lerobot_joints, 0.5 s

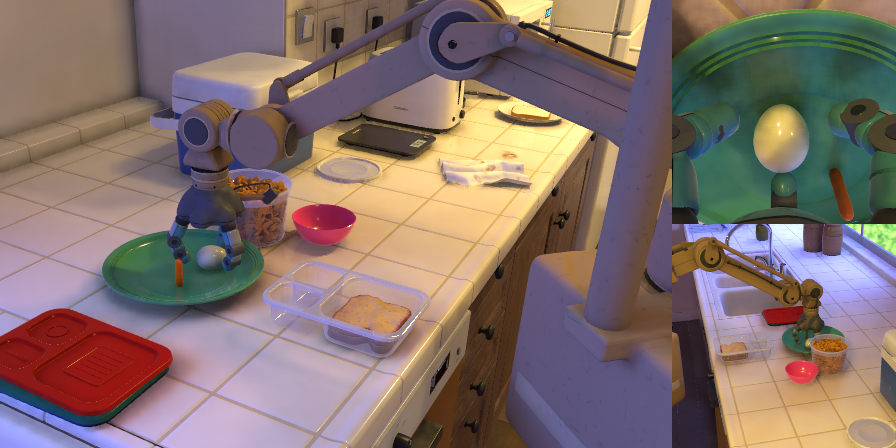R joints -51 74 122 0 90 -97, 495 569 40, 0 0 -100, -85 53 0, 69, tips 0 -45 120, 39 22 119, -39 22 119. Torso joints 255. Camera -606 720 602, 86 -29 -42, -30 -95 4
{"j1.pos": -50.8, "j2.pos": 73.9, "j3.pos": 122.2, "j4.pos": -0.2, "j5.pos": 90.0, "j6.pos": -97.2, "grip.pos": 52, "thumb_x.pos": 0.0, "thumb_y.pos": -45.1, "thumb_z.pos": 119.5, "index_x.pos": 38.9, "index_y.pos": 22.4, "index_z.pos": 119.3, "middle_x.pos": -38.9, "middle_y.pos": 22.4, "middle_z.pos": 119.3, "t1.pos": 255.0}

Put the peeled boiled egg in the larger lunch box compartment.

{"j1.pos": -50.8, "j2.pos": 73.9, "j3.pos": 122.2, "j4.pos": -0.2, "j5.pos": 90.0, "j6.pos": -97.2, "grip.pos": 40, "thumb_x.pos": 0.0, "thumb_y.pos": -35.7, "thumb_z.pos": 119.5, "index_x.pos": 31.7, "index_y.pos": 18.6, "index_z.pos": 119.3, "middle_x.pos": -31.7, "middle_y.pos": 18.6, "middle_z.pos": 119.3, "t1.pos": 255.0}
